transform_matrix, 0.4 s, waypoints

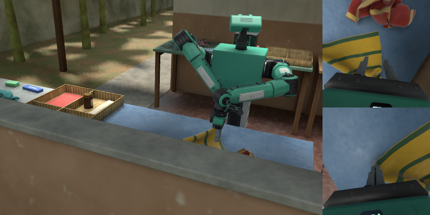R 474 -5 58, 0 1 -100, 100 -1 0, 3. L 721 43 145, 0 0 -100, 100 6 0, 45. Base. Camera 2065 297 903, -84 -35 -41, -40 92 2
right matrix: 0.006 1.000 -0.001 0.474 1.000 -0.006 0.005 -0.005 0.005 -0.001 -1.000 0.058; gripper: 0.003
left matrix: -0.060 0.998 0.002 0.721 0.998 0.060 0.003 0.043 0.003 0.002 -1.000 0.145; gripper: 0.045
base: 0.000 0.000 0.000

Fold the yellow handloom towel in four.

right matrix: 0.005 1.000 -0.001 0.474 1.000 -0.005 0.004 -0.004 0.004 -0.001 -1.000 0.058
left matrix: -0.306 0.952 0.001 0.697 0.952 0.306 0.003 0.081 0.002 0.002 -1.000 0.103
